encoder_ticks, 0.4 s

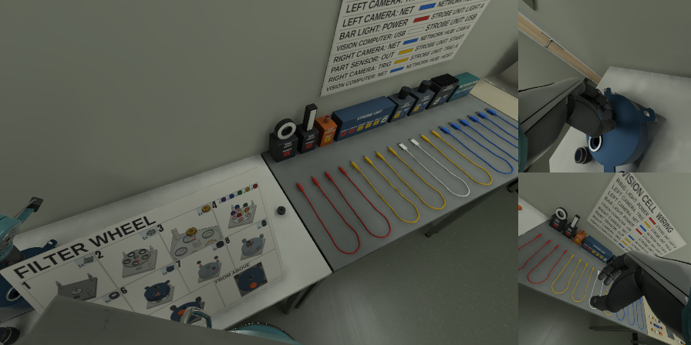R joints 40 57 5 99 71 -98 -11, 468 -438 343, 0 0 -100, 92 39 0, 34, tips 15 22 125, 24 72 125, 6 71 125. L joints -38 40 31 119 13 -98 99, 179 579 70, -3 -1 -100, 24 -97 0, 17, tips 15 -30 124, 24 -62 125, 5 -62 125. Torso joints 371. Base. Head 10 52. Camera 121 14 620, 60 11 -79, 18 -98 0
2500,2692,2107,3179,2858,932,1921,34,15,22,125,24,72,125,6,71,125,1618,2503,2398,3402,2195,936,3177,17,15,-30,124,24,-62,125,5,-62,125,371,0,0,2048,2166,2641

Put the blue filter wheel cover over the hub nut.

2499,2692,2107,3179,2858,932,1921,35,15,22,124,24,72,125,6,71,125,1621,2502,2394,3397,2192,940,3177,2,18,-61,111,21,-45,119,5,-47,118,371,0,0,2048,2165,2641
